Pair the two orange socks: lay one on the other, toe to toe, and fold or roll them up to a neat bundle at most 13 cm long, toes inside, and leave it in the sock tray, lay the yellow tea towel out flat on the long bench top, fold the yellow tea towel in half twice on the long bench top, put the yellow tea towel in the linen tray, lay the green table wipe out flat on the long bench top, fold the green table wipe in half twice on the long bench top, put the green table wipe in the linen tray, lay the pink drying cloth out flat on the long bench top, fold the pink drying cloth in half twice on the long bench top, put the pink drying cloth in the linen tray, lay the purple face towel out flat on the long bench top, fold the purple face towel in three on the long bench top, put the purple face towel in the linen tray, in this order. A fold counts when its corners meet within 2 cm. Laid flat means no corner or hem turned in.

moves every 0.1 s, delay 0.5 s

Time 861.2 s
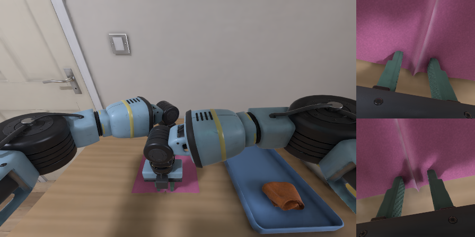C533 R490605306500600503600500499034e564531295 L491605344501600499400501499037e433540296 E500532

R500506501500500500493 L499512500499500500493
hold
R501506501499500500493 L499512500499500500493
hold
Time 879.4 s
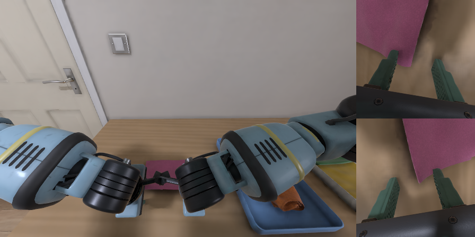C533 R511601303499592540499460592050e584528291 L472602303499592539503539408050e400523283 E500532

R500490510490501501500 L501490510489501499500
R499490510490501501500 L501491511490501499500
R498491510490501501500 L500492513491501499500
R498493511491501501500 L500493513491501499500
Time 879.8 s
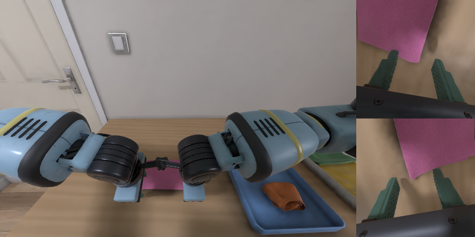C533 R511595306499596526499474596050e586527290 L471596306500596527502527404050e398519281 E500532

R499495509493500500500 L501495510493501499500
R499497506496500500500e497497500 L500498507495500500500
R500498503
R500499501
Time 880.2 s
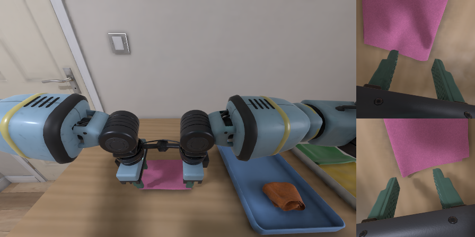C533 R510591310497599511500489599050e586528291 L472592311501599511501511401050e399520282 E500532

hold
hold
R497510504503499500500 L500509502503499500500
R495519508505498500500 L500519504506498500500e500503501
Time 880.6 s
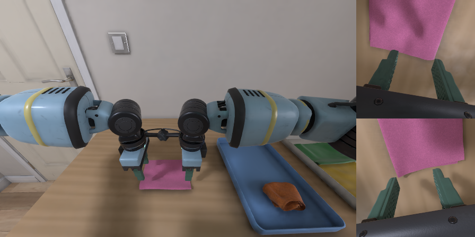C533 R510589313497600504501496600050e585527291 L472590314502600503500503400050e400521283 E500532

R494525507 L500525503
R496524505 L501524502
R498520502 L501519500
R500513500 L501512500
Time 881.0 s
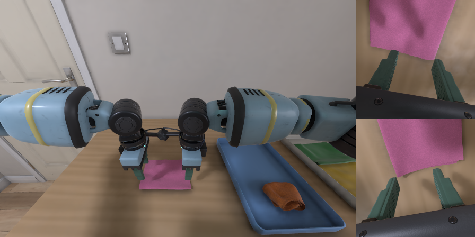C533 R510590314497600506500494600050e584528291 L472591314502600505501505400050e400522283 E500532

R500507500 L500507500
R501503500 L500504500
R501501498
R502501496 L501501499
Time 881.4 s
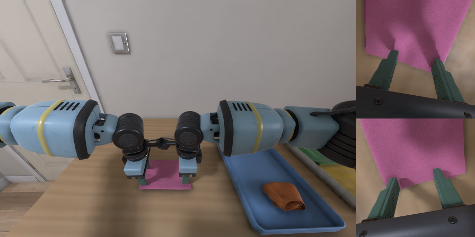C533 R508600316497600508499492600050e582533292 L472601315502600509502509400050e401525284 E500532

R502500496 L502500498
R502500496 L502500498
R501500496 L502500498
R501500497 L502501498
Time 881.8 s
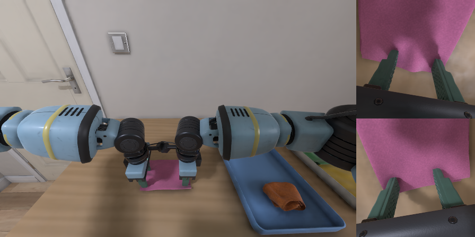C533 R508602316497600509499491600050e582534293 L472603315502600509502509400050e401527285 E500532

R501500498
hold
hold
hold
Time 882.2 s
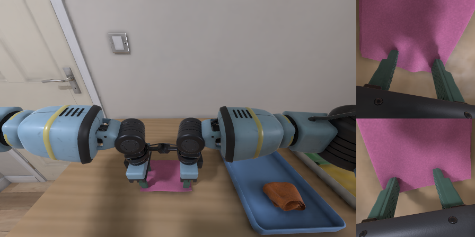C533 R509602314497600509499491600050e583534292 L473603314502600509502509400050e402526285 E500532

R500502500498500500500 L500503500497500500500
R500505500495500500500e498502501 L500505501495500500500
R500508500494500500500 L500508501494500500500e504504503
R500509500495499500500 L500511500495500500500
L500511500
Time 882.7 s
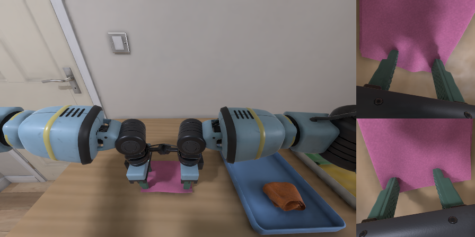C533 R509602313497600509499491600050e584534292 L473603314502600509502509400050e402526285 E500532

R501507500499500500494 L499510500499500500494
R501507502 L499510501
R501507504500500499490 L500510503500499501490
R501507504 L499510504
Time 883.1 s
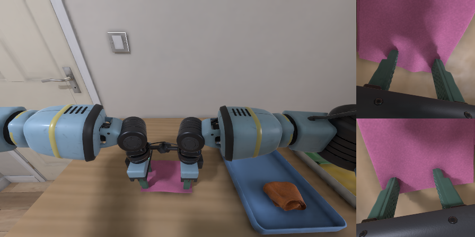C533 R509604314497600501499499600050e583535293 L473605315502600501502501400050e403528286 E500532

R501507504500500500494 L499510505500500500494
R501507505 L499510506500500500500
R501507505500500500493 L498510505500500501493
R501507506 L498510505
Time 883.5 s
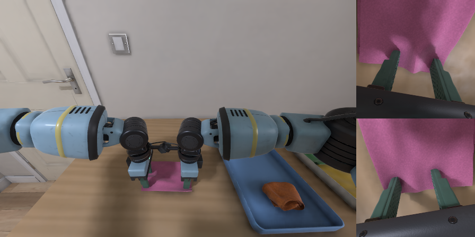C533 R509604314497600500499500600038e582536293 L473605315503600501502501400038e403528287 E500532

R500507505 L498510505
hold
hold
hold
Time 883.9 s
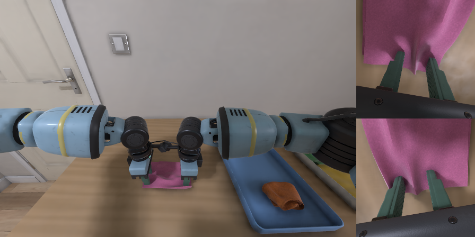C533 R509604316496600501499499600026e582536293 L473605317503600501502501400027e404529287 E500532

hold
hold
R501508502501500499500
R501508502503500499496 L498511503500499500495
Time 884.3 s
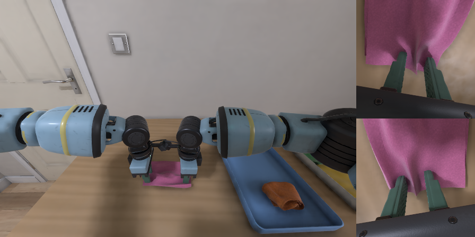C533 R509604316496600501499499600026e582536294 L473605317503600501502500400027e404529287 E500532

R501508503
R501508504501500500492 L498510503499500501495
R501508505 L498510504
R501508505500500500495 L498510505500500501494
R501508505 L498510505
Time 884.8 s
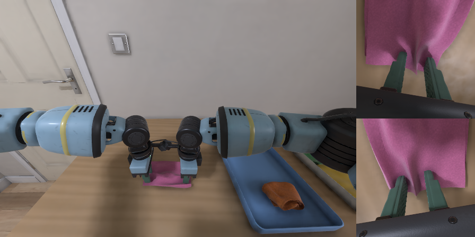C533 R509604316497600502499498600026e582536294 L473605317503600501502501400026e404529287 E500532

R501508505 L498510504
L498511504
hold
hold
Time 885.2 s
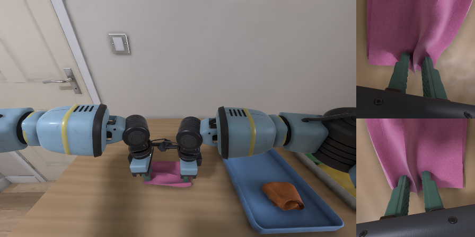C533 R509604317497600503499497600015e582536294 L473605318503600500502500400015e404529287 E500532

R501507502500500499505 L498509502500500501505
R501506500499500499512 L498509500500500501512
R501506498 L498509498
R501506495499500500507 L499509495500499501508
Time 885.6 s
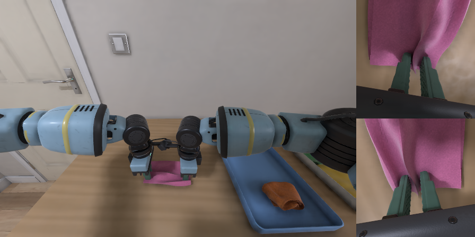C533 R509604318496600503499497600015e582536294 L473605319503600500502500400015e404530288 E500532

R501506495 L499509495
R501506495499500500508 L499509495499500501507
R501506495 L499509494
R501506495500500500507 L499509494499500500507
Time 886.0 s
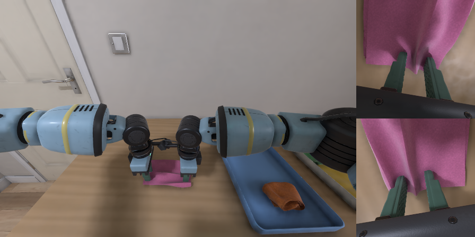C533 R509604317497600502499498600027e581536293 L473604318503600501502501400026e404529287 E500532

R501506495 L499508494
R500506495500500499506 L499508495499500501506
R500506496 L499508495
R500507496 L499508495
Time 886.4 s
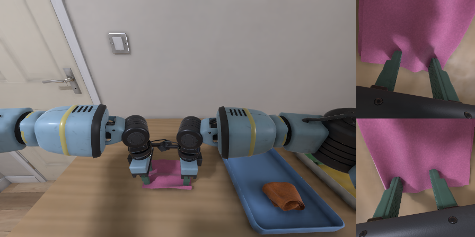C533 R509604316497600502499498600040e582536293 L473604317503600501503501400040e404529287 E500532

hold
hold
hold
R501503498499500500500 L499505499
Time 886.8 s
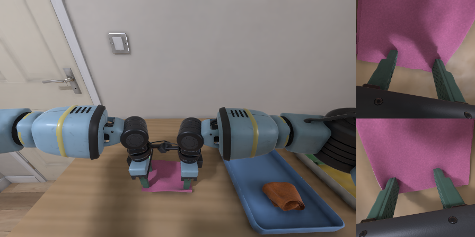C533 R509604314497600502499498600051e583536293 L473604315503600501503501400051e403529286 E500532

R501501498498500500500 L500503499
R501500499 L500502500
hold
R500501500 L500502500500500500500
hold
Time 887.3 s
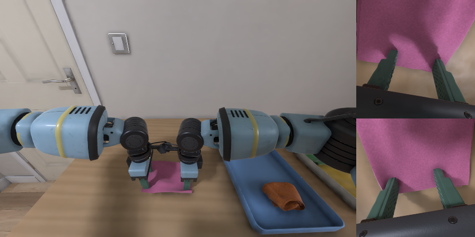C533 R509604314497600502499498600051e583536293 L473604315503600501503501400051e403529286 E500532

hold
hold
B496500500
B486500500
B472500500
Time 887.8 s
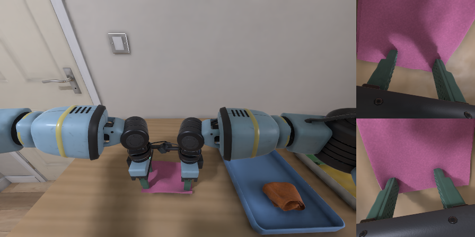C533 R509604313497600501499499600052e583536293 L474604315502600500502500400052e403529286 E500532

L499502496 B458500499
B447500499
B442500499
B441500500
B445500500
B453500499
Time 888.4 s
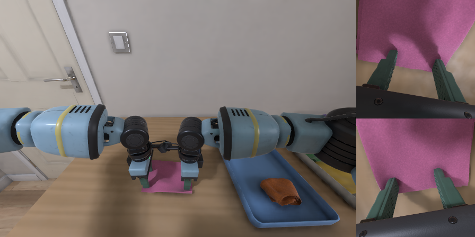C533 R509604313497600500499499600052e583536289 L474604315502600500502500400052e403528283 E500532

B465500499
L500503502 B479500500
hold
hold
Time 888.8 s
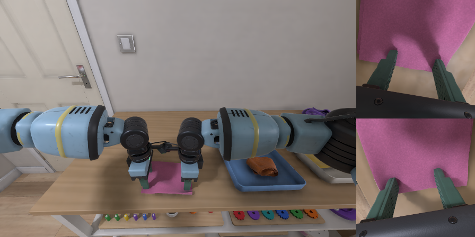C533 R509604313497600501499499600052e583536290 L473604315502600501502501400052e403529284 E500532

L500501502 B500500500
hold
hold
hold
